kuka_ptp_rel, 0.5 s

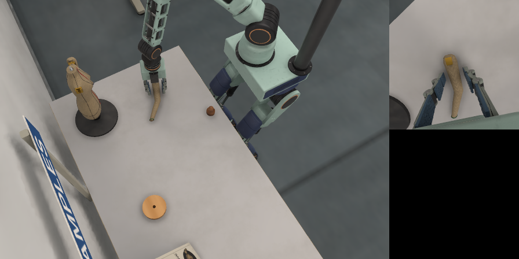R joints 42 46 20 122 -46 19 -54, 390 -159 27, 1 1 -100, -94 33 0, 50. Torso joints 349. Base. Camera 645 615 1344, -21 -36 -91, -88 48 1

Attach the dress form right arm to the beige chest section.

PTP_REL {A1 24.31, A2 7.10, A3 16.91, A4 -3.05, A5 7.16, A6 6.45, A7 -20.30}
